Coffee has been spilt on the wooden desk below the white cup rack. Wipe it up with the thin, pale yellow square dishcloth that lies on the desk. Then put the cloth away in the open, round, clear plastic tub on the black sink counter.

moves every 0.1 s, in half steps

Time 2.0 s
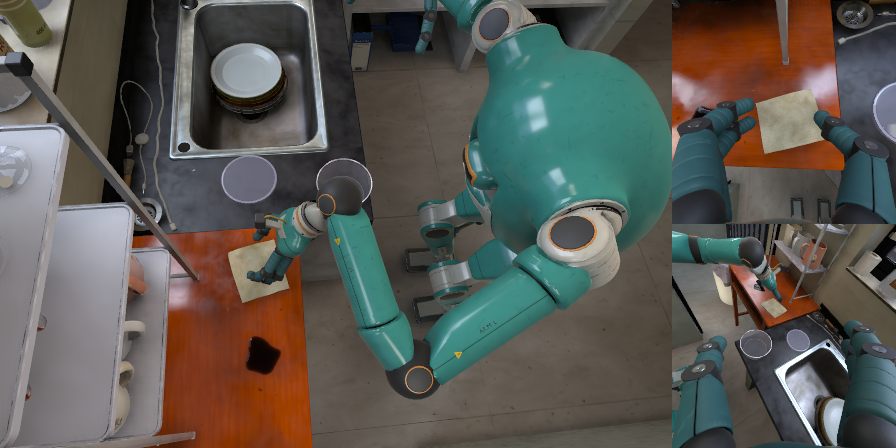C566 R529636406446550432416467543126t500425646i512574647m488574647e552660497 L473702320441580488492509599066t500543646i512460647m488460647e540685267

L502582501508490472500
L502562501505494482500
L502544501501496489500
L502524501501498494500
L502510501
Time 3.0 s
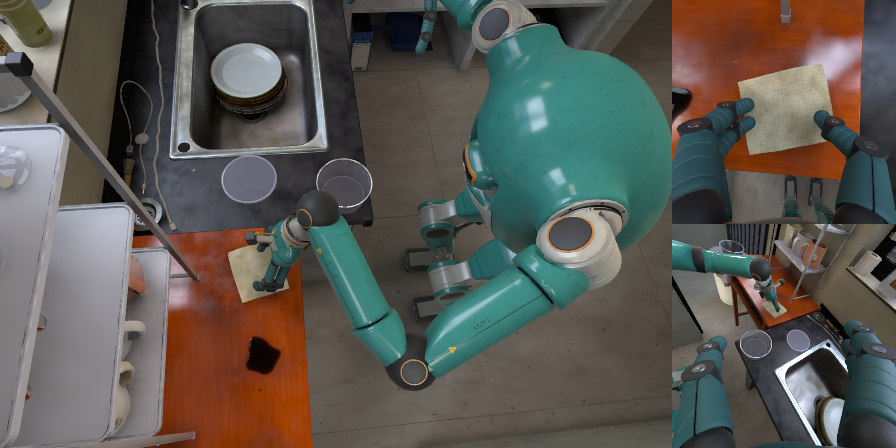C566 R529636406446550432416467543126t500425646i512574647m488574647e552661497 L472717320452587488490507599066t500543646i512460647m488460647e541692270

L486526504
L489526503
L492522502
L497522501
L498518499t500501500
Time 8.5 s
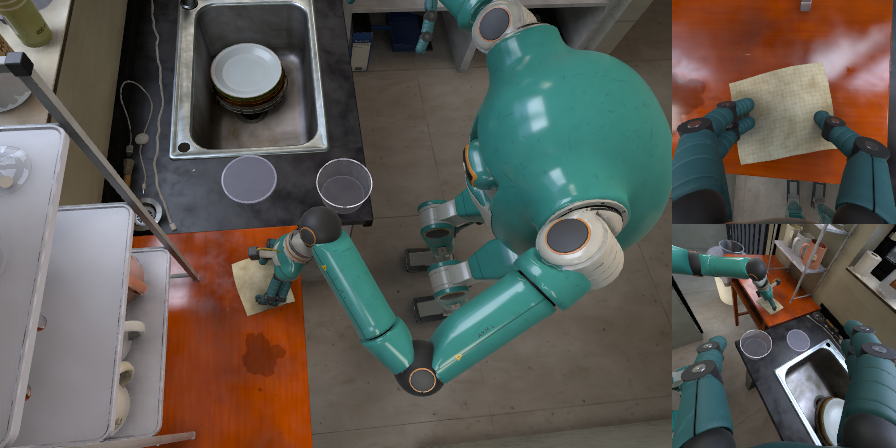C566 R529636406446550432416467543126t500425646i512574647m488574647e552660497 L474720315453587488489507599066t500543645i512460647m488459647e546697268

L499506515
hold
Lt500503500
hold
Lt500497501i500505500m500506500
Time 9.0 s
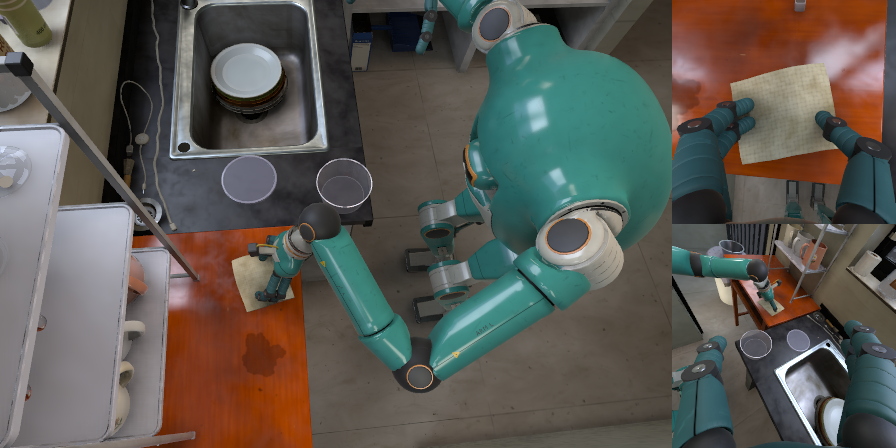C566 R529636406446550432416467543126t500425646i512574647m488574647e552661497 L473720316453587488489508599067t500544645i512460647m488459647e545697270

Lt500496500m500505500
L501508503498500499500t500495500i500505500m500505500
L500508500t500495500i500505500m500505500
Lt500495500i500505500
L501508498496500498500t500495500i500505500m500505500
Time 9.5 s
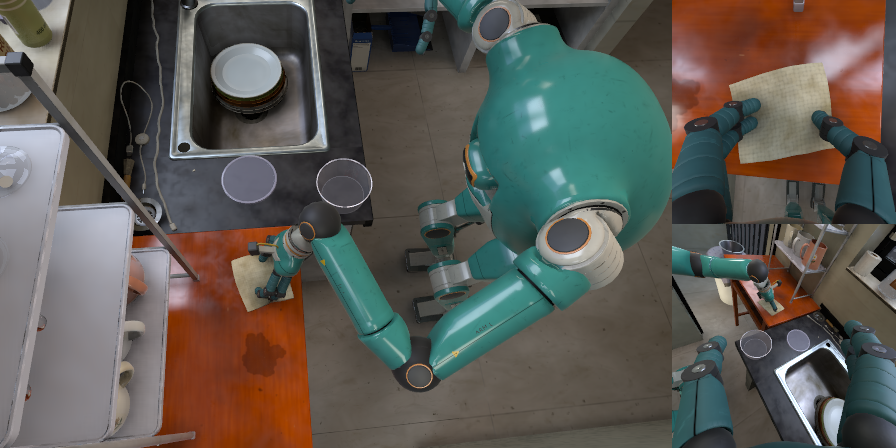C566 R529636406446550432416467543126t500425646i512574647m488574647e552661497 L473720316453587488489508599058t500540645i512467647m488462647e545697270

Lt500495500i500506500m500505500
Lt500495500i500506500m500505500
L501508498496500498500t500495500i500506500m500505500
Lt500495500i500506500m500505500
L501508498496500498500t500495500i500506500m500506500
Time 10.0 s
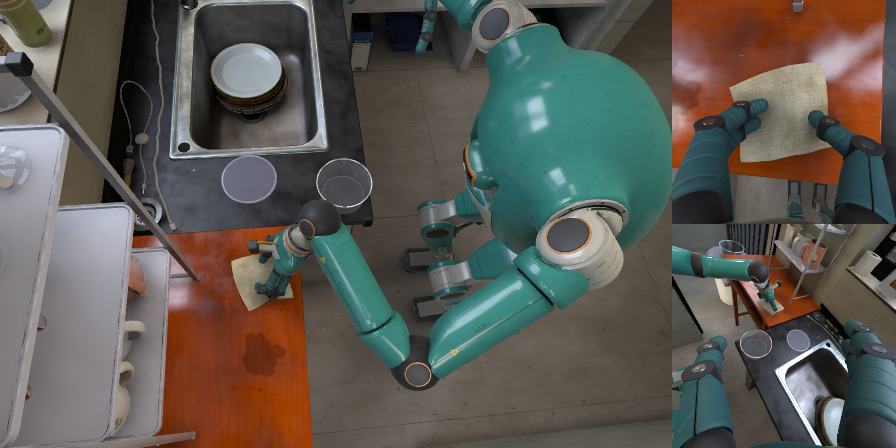C566 R529636406446550432416467543126t500425646i512574647m488574647e552661497 L473720317453587486489510599047t500536645i512476647m488466647e544697271

Lt500495500i500506500m500506500
L500508496496500498500t500495500i500506500m500506500
Lt500495500i500506499m500506499
L502508496496500498500t500495500i500506499m500506499
Lt500495500i500506500m500506500
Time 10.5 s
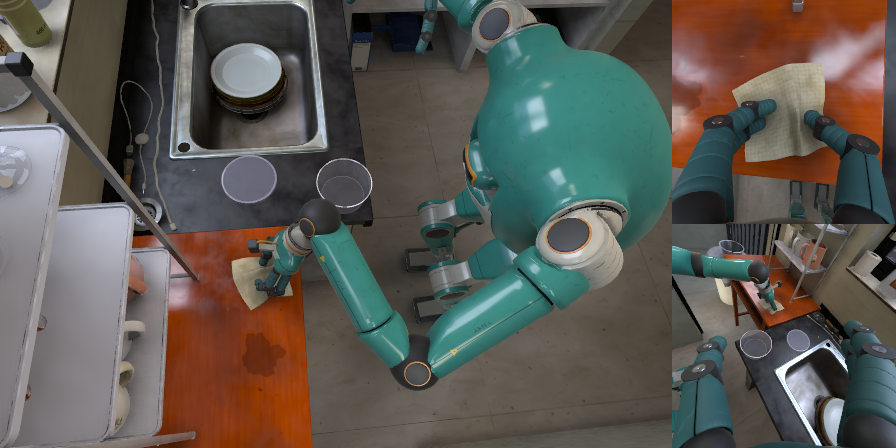C566 R529636406446550432416467543126t500425646i512574647m488574647e552661497 L473720316453587485489511599035t500531645i512485646m488472647e544697271

Lt500495500m500505500
Lt500495500i500504500m500505500
Lt500495500i500505500m500506500
Lt500495500i500505500
Lt500495500i500505500m500507499
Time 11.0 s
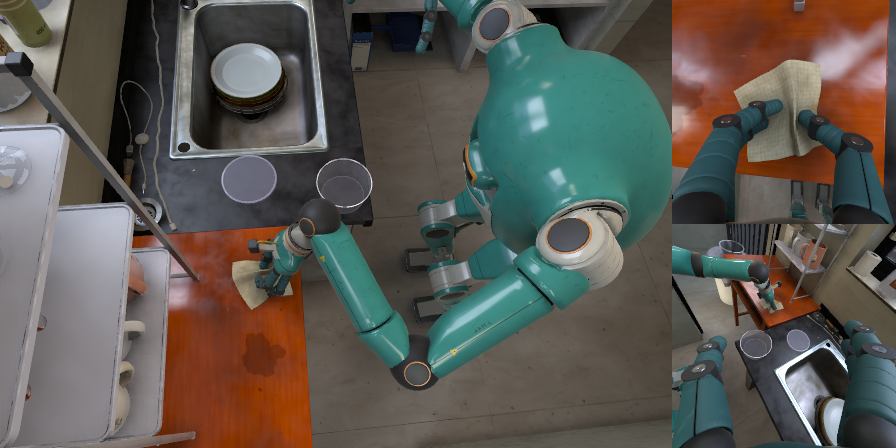C566 R529636406446550432416467543126t500425646i512574647m488574647e552661497 L473720316453587485489512599024t500524645i512491647m488475647e544697271

L500508500t500495500i500505500m500502499
Lt500495500i500505500
Lt500495500i500505500
Lt500495500i500505500m500501500
Lt500495500m500501500
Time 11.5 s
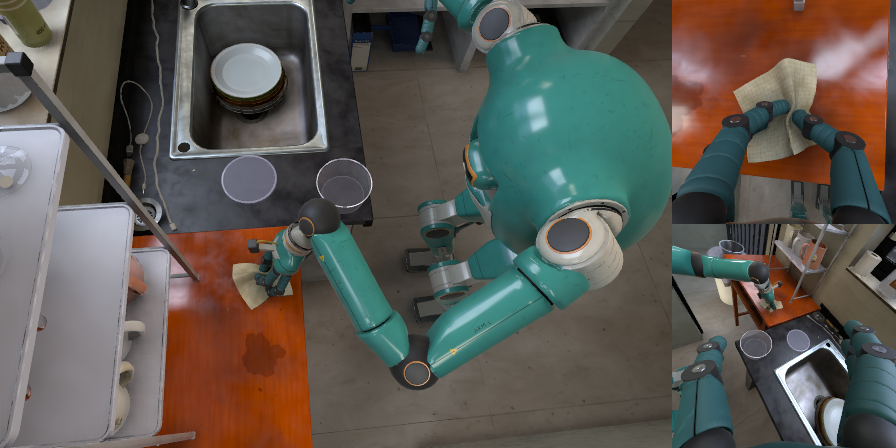C566 R529636406446550432416467543126t500425646i512574647m488574647e552661497 L473720316453587484489512599014t500517645i512498647m488474647e544697271

Lt500495500
Lt500495500
Lt500494500m500501500
Lt500494500
Lt500498499
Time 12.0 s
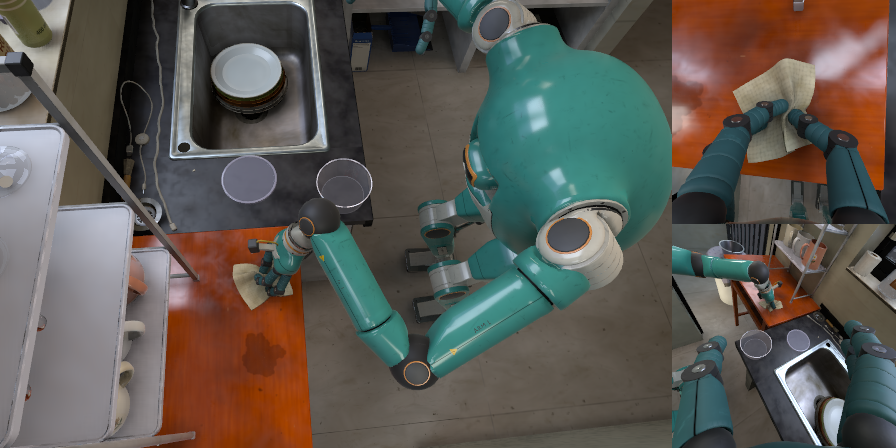C566 R529636406446550432416467543126t500425646i512574647m488574647e552661497 L473720316453587484489512599011t500513647i512497648m488474647e544697271

Lt500490495i500509495m500508498
L501508498t500482491i500516492m500515496
Lt500476487i500521489m500521494
hold
Li500521489m500512496
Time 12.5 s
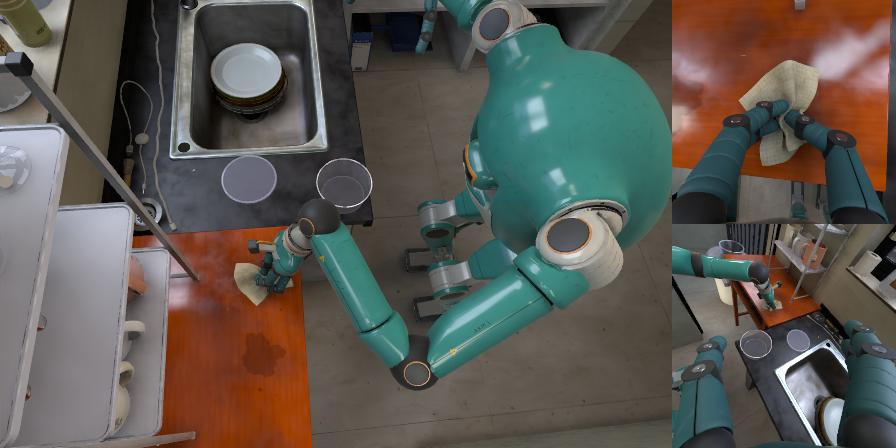C566 R529636406446550432416467543126t500425646i512574647m488574647e552661497 L473720316453587484489512599000t500509644i512497648m488487643e544697271

hold
hold
L503486504
L507470508
L512448515501504498500t500479488
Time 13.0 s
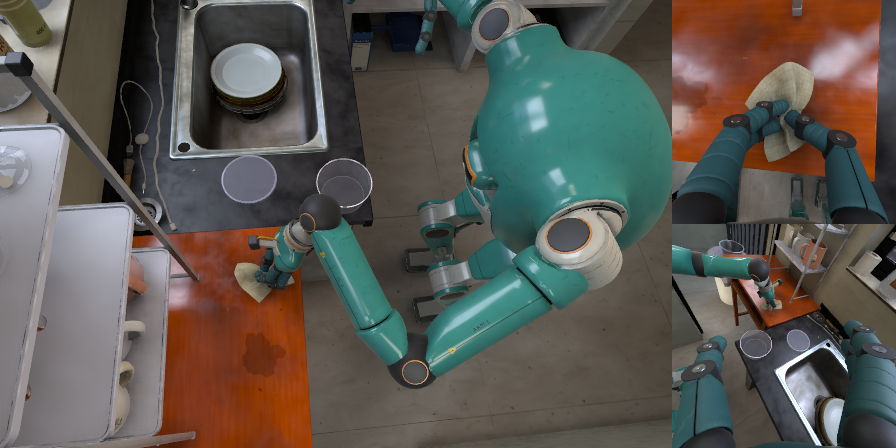C566 R529636406446550432416467543126t500425646i512574647m488574647e552661497 L474716317454587485490512599000t500509644i512497648m488489643e543696271

L519434524502508496500e477460501
L530430536503512495500e473436490
L543436548503516495500e474424489
L552450559504518493500e476426494
L559466568504518493500e478436504
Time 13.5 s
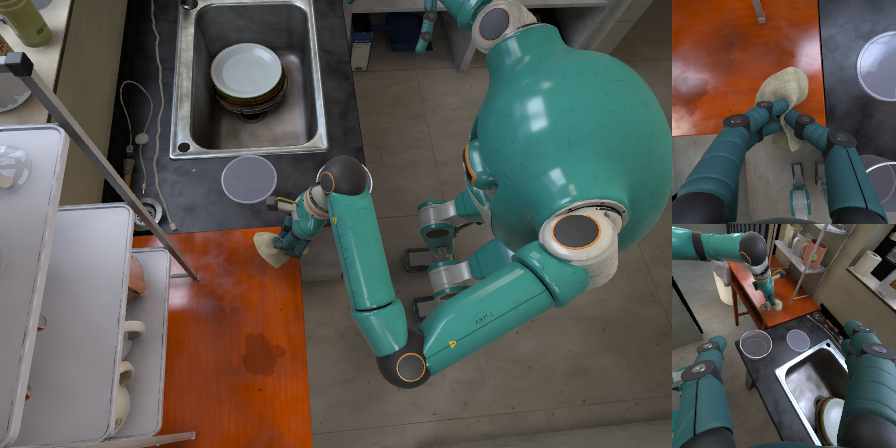C566 R529636406446550432416467543126t500425646i512574647m488574647e552661497 L485699331456589493504509599000t500509644i512497648m488490642e536679271

L562480571506518494500e479438509
L562488571506518492500e480448517
L562492571505518491500e480456525
L563492574504518493500e478470538
L563492574506516494500e478484545
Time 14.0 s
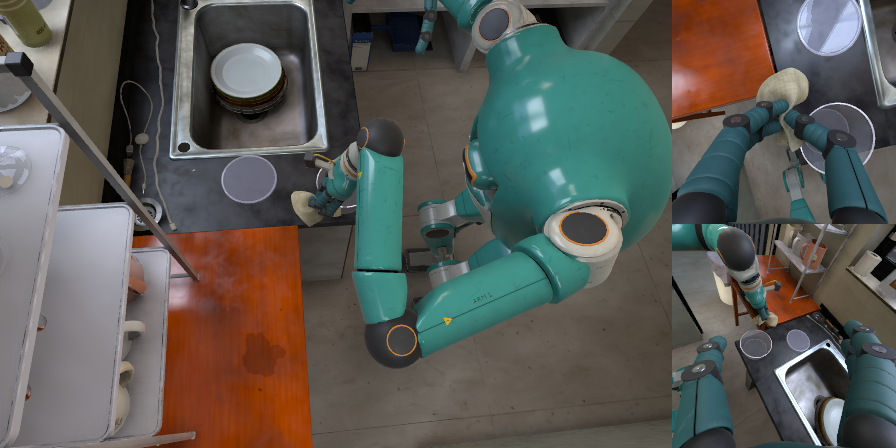C566 R529636406446550432416467543126t500425646i512574647m488574647e552660497 L503696351461592504521505598000t500509644i512497648m488490642e530666277

L563492574506516492500e479474548
L558492567504516493500e481474549
L551494558503516495500m500504499e485488546
L539494546503512495500
L528496533504508497500
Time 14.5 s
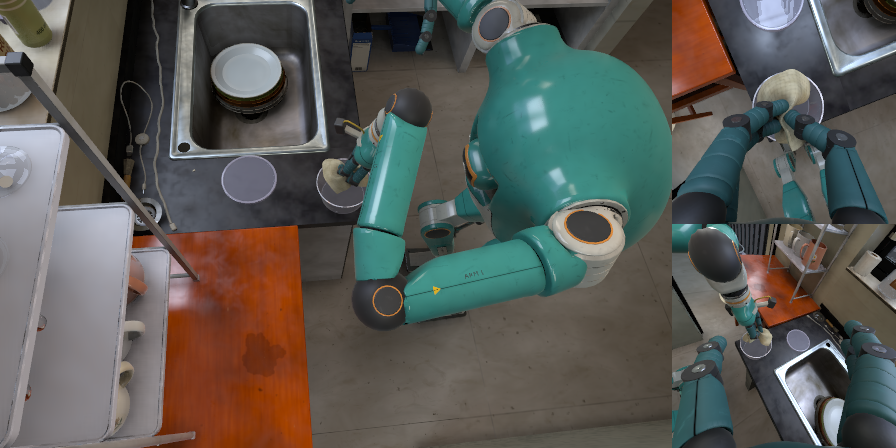C566 R529636406446550432416467543126t500425646i512574647m488574647e552660497 L516694367466593512533500594000t500509644i512497648m488490642e525662289

L514498516
L503500506501502498500
hold
L500500500
hold
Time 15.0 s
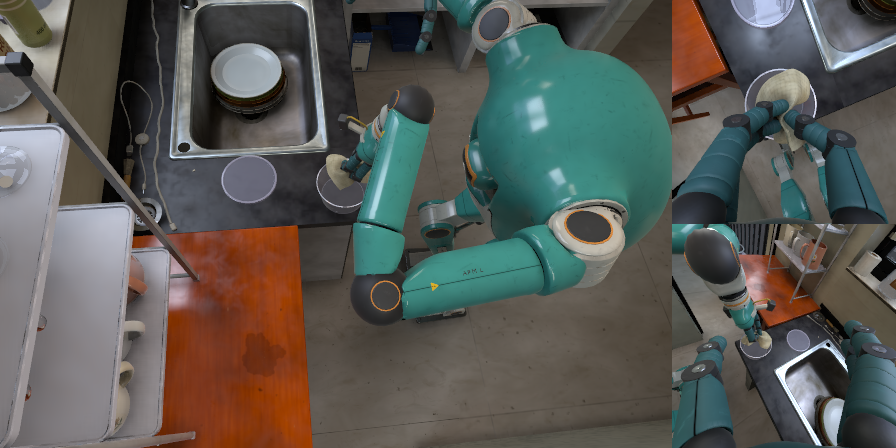C566 R529636406446550432416467543126t500425646i512574647m488574647e552661497 L518694369467594513535499594000t500508644i512497648m488490642e525662291

hold
hold
L495514502
L490530502
L488546501
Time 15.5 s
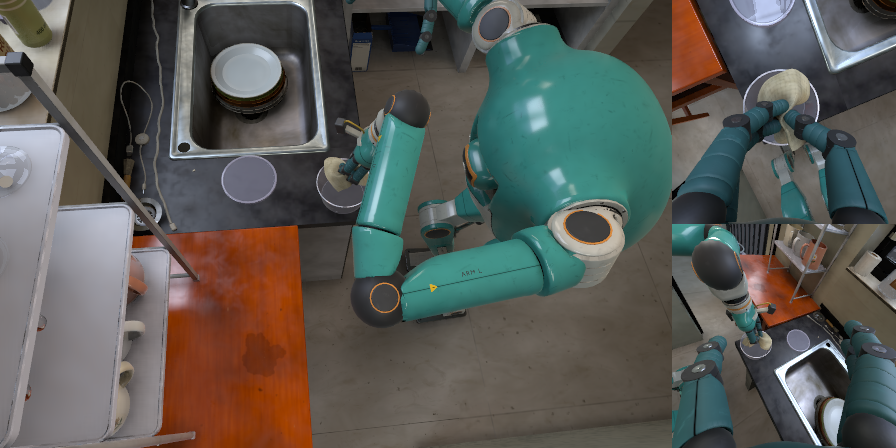C566 R529636406446550432416467543126t500425646i512574647m488574647e552661497 L516699369467594513535500594000t500509644i512497648m488490642e525664291

L490556502
L495560502
L500562500
L503556499
L502546501e506520494
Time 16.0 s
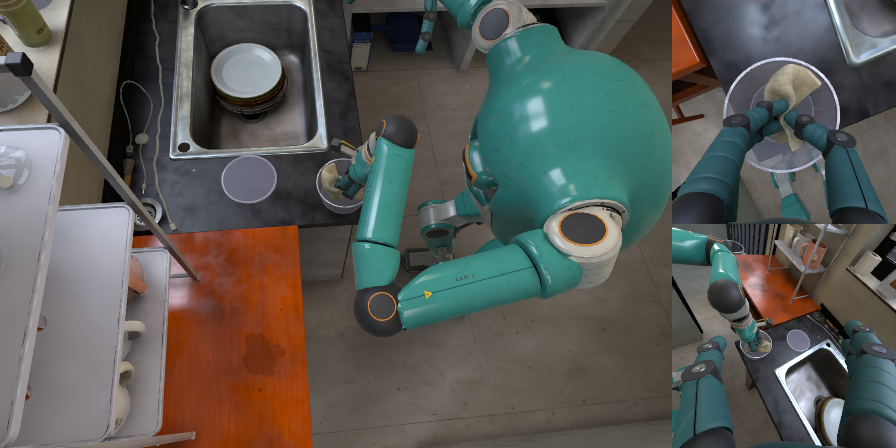C566 R529636406446550432416467543126t500425646i512574647m488574647e552661497 L515715369467594513535499594000t500508644i512497648m488490642e527674289

L500534500
L498522499499500502500
L500512500
hold
hold
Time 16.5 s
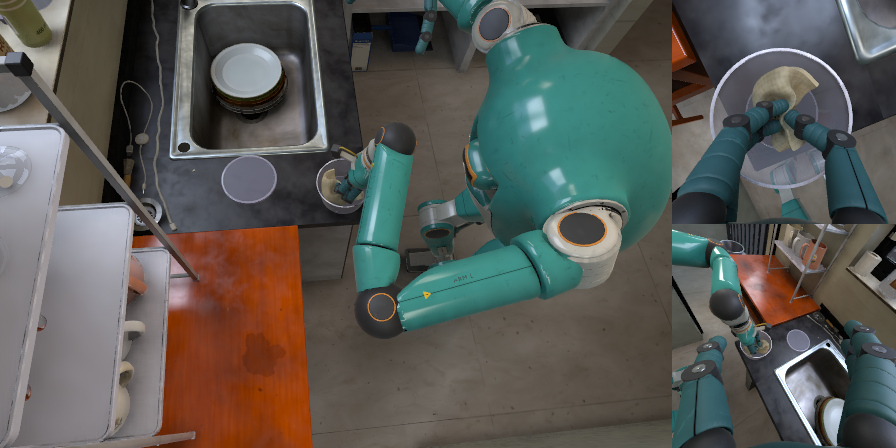C566 R529636406446550432416467543126t500425646i512574647m488574647e552661497 L515719369466593512535500594000t500508644i512497648m488490642e528677289

hold
Lt500482490i500517490m500503499
Lt500494496i500503496m500497502
Lt500509500i500487499m500491504
Lt500514501i500483499m500489503
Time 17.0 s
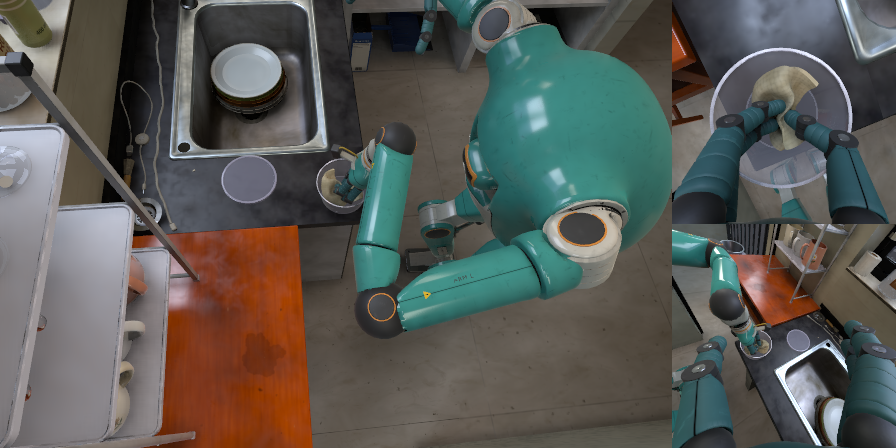C566 R529636406446550432416467543126t500425646i512574647m488574647e552661497 L515719369466593512535500594007t500512644i512491646m488485645e528677289

Lt500516502i500482500m500490503
Lt500509501i500489500m500495501
Lt500503500i500496500
hold
L500498500t500499500
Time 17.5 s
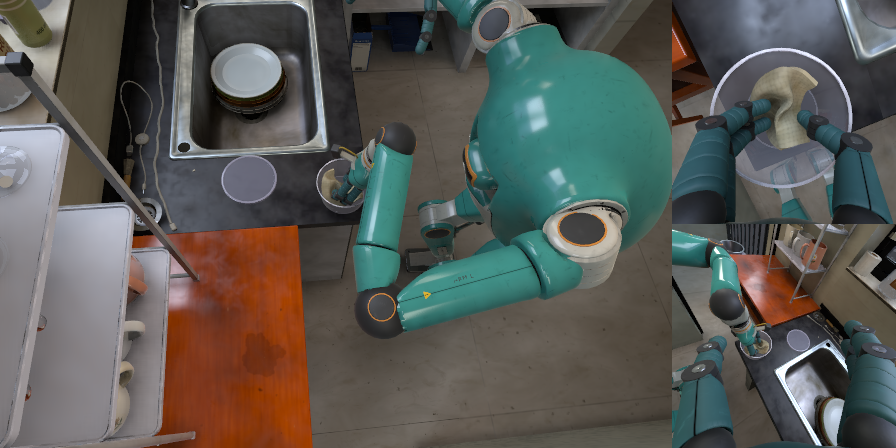C566 R529636406446550432416467543126t500425646i512574647m488574647e552661497 L515719369466593512535500594028t500523645i512478646m488478647e528677289

L500496500
L500486500
L501472498
L504454497
L508434498
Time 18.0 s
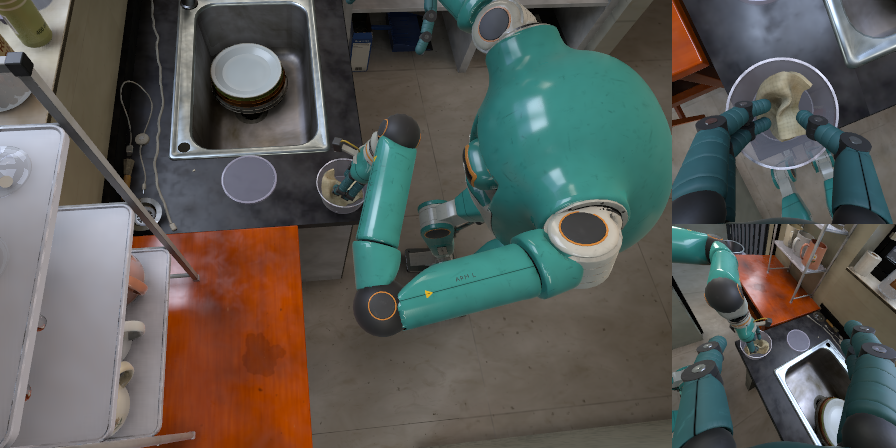C566 R529636406446550432416467543126t500425646i512574647m488574647e552661497 L516711369466593512535500594027t500522645i512478646m488478647e527673289

L517422493
L529414488e492444502
L537418486e493466512
L537432486e495518531
L523460490e497534528
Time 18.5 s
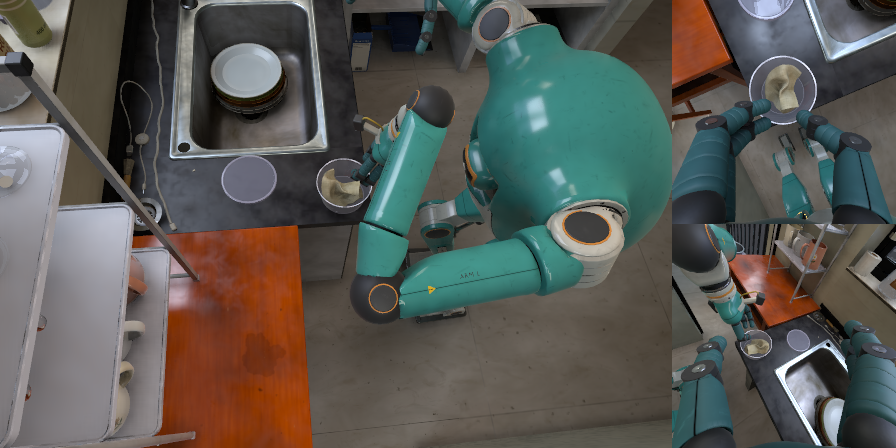C566 R529636406446550432416467543126t500425646i512574647m488574647e552661497 L524690366466593513535500594027t500522645i512478646m488478647e525666293

L507486495e500516513
hold
L501502503500502500500
hold
hold
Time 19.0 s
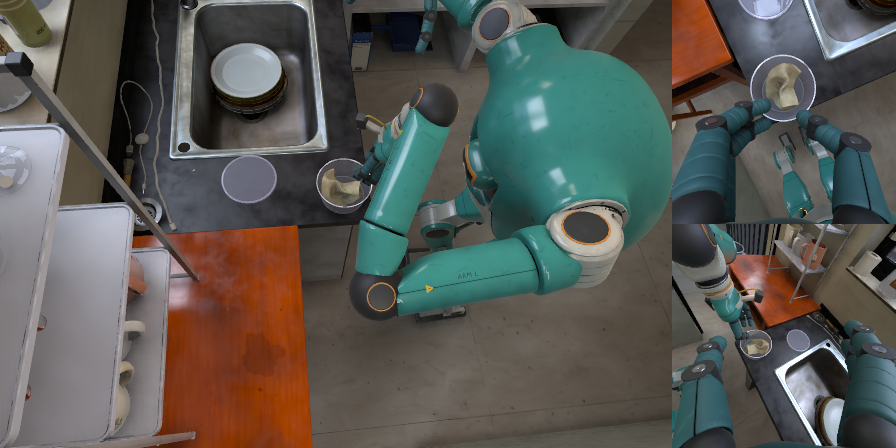C566 R529636406446550432416467543126t500425646i512574647m488574647e552661497 L525689366466593513536500593027t500522645i512478646m488478647e525668295

hold
hold
hold
hold
hold
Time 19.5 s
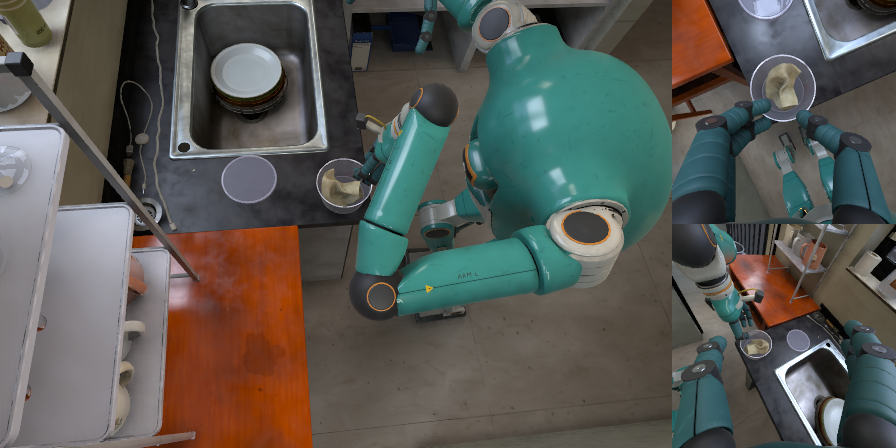C566 R529636406446550432416467543126t500425646i512574647m488574647e552661497 L525689366466593513536500593027t500522645i512478646m488478647e525668295

hold
hold
hold
hold
hold
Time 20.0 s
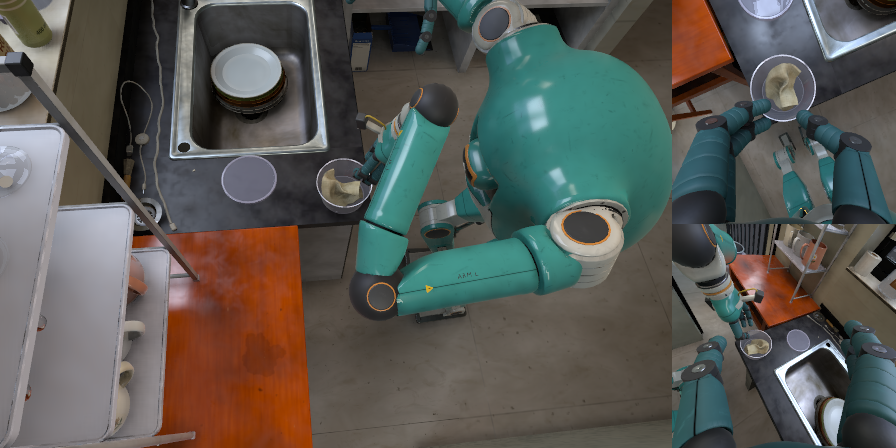C566 R529636406446550432416467543126t500425646i512574647m488574647e552661497 L525689366466593513536500593027t500522645i512478646m488478647e525668295

hold
hold
hold
hold
hold
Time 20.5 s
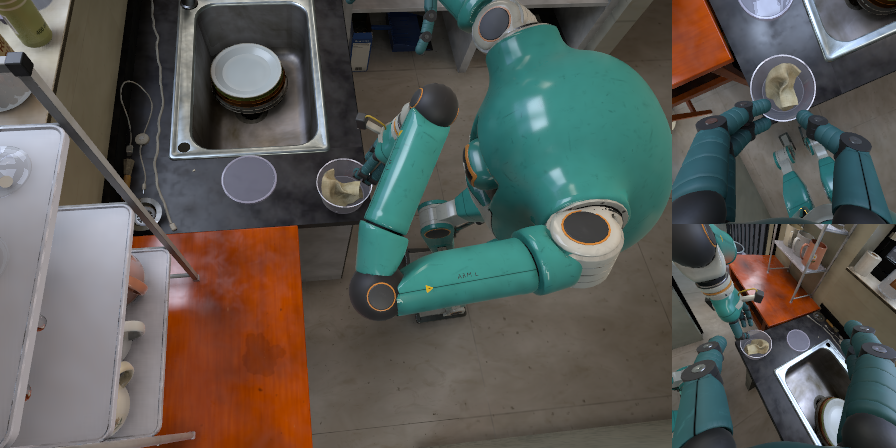C566 R529636406446550432416467543126t500425646i512574647m488574647e552661497 L525689366466593513536500593027t500522645i512478646m488478647e525668295

done
